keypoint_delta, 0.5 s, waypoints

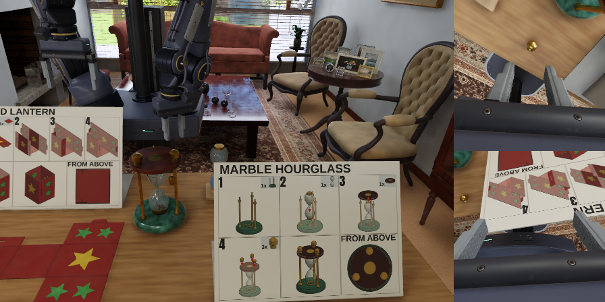R -412 267 878, 0 100 0, -100 0 2, 110. L -147 427 915, 0 100 0, -85 0 -53, 38. Base. Camera 615, 2 46 89, 100 -3 0

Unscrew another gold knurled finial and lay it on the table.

R500500500 L505451482493500544508500458 B500500500
